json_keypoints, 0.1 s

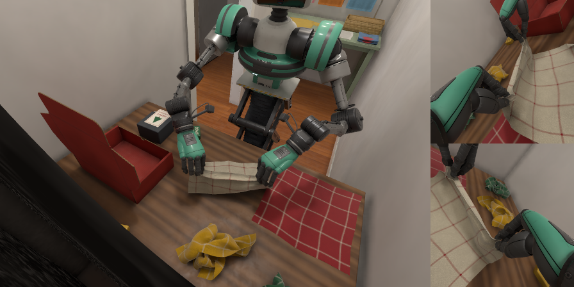R 646 11 127, 12 16 -98, 57 79 20, 0, tips 14 41 124, 22 52 126, 4 52 126, -13 47 122, -28 49 109. L 563 201 129, 18 -10 -98, -83 53 -21, 0, tips 14 -39 125, 22 -51 126, 4 -50 126, -12 -47 122, -28 -49 109. Base. Camera 1014 267 694, -63 -34 -70, -51 86 4
{"right": {"points": [631.5, -8.7, 244.3, 639.9, 2.6, 124.7, 651.4, 18.5, 128.7], "thumb": [14.5, 40.6, 124.4], "index": [21.8, 52.2, 126.2], "middle": [4.3, 51.6, 125.5], "ring": [-12.6, 47.2, 121.7], "little": [-28.0, 49.5, 108.7]}, "left": {"points": [541.3, 213.3, 246.0, 554.3, 206.0, 126.5, 570.8, 195.5, 130.6], "thumb": [14.1, -38.9, 125.3], "index": [21.9, -50.8, 125.8], "middle": [3.7, -50.4, 126.5], "ring": [-12.3, -46.8, 122.1], "little": [-27.8, -49.2, 109.4]}, "base": [0.0, 0.0, 0.000]}

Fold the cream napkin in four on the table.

{"right": {"points": [642.7, -3.9, 245.5, 657.1, 10.6, 126.9, 670.0, 25.0, 131.9], "thumb": [16.0, 51.3, 120.8], "index": [20.5, 43.5, 123.3], "middle": [3.9, 48.5, 124.0], "ring": [-12.5, 47.7, 121.7], "little": [-27.9, 49.4, 108.8]}, "left": {"points": [552.5, 222.9, 247.2, 570.8, 213.4, 128.6, 587.6, 203.6, 133.7], "thumb": [15.9, -52.5, 121.0], "index": [20.4, -41.7, 123.1], "middle": [4.2, -46.2, 124.4], "ring": [-12.3, -46.6, 122.0]}}
